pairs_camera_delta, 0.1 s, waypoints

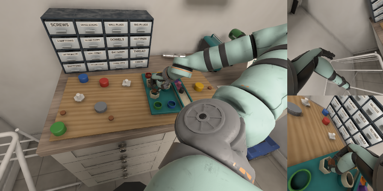R 55 -29 631, -7 70 71, -62 -59 52, 9, tips 13 24 104, 13 54 105, 6 38 53. L -478 38 86, -7 70 71, 78 49 -39, 81, tips 13 10 103, 18 -89 104, 3 -90 105. Base. Head -52 42. Camera 492, 7 -70 -71

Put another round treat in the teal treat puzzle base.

R: position x=+1 y=+2 z=+0 rotation rx=+0.2 ry=+0.3 rz=+0.5 grip=-9 thumb thumb_x=-1 thumb_y=+2 thumb_z=+0 index index_x=+0 index_y=-3 index_z=-1 middle middle_x=+0 middle_y=+0 middle_z=+0 | L: position x=+0 y=+0 z=-1 rotation rx=+0.1 ry=+0.1 rz=+0.0 | base forward=+0 left=+0 turn_left=+0.0 | head pan=+0.1 tilt=+0.0
